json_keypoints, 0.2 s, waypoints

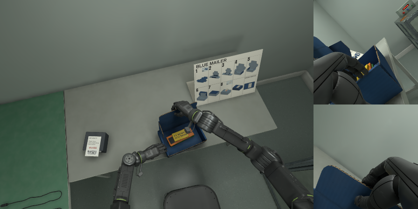R 595 61 1082, 23 39 -89, 91 25 34, 10, tips 13 27 105, 17 49 105, 4 49 105, -10 47 103, -23 51 92. L 446 168 870, 12 -48 -87, -19 85 -49, 62, tips 12 -2 104, 18 -75 106, 3 -78 105, -11 -77 102, -23 -76 91. Base. Camera 274 190 1947, 40 -5 -92, -20 -98 -3
{"right": {"points": [568.1, 15.0, 1189.6, 581.9, 57.6, 1077.3, 608.8, 65.1, 1087.3], "thumb": [12.6, 26.8, 104.6], "index": [17.4, 49.1, 105.4], "middle": [3.8, 49.0, 105.4], "ring": [-10.4, 47.3, 102.7], "little": [-23.0, 51.1, 91.7]}, "left": {"points": [431.6, 226.0, 973.9, 437.9, 203.0, 849.4, 453.6, 133.8, 889.8], "thumb": [12.4, -2.2, 104.5], "index": [17.9, -75.4, 105.7], "middle": [3.3, -77.6, 105.4], "ring": [-10.7, -76.7, 102.1], "little": [-22.9, -76.2, 91.0]}, "base": [0.0, 0.0, 0.000]}

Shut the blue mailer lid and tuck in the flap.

{"right": {"points": [569.4, 15.6, 1189.3, 586.8, 59.0, 1078.3, 605.8, 64.3, 1085.3], "thumb": [12.7, 34.6, 104.7], "index": [17.4, 41.7, 105.5], "middle": [3.8, 42.5, 105.4], "ring": [-10.4, 42.3, 101.7], "little": [-23.0, 44.6, 91.8]}, "left": {"points": [432.0, 222.4, 969.1, 438.1, 196.7, 847.3, 452.1, 138.8, 878.8], "thumb": [12.3, -2.1, 104.5], "index": [17.9, -75.4, 104.7], "middle": [3.3, -62.6, 104.4], "ring": [-10.6, -76.4, 102.1], "little": [-22.9, -76.7, 90.8]}, "base": [-0.5, 0.2, 0.000]}
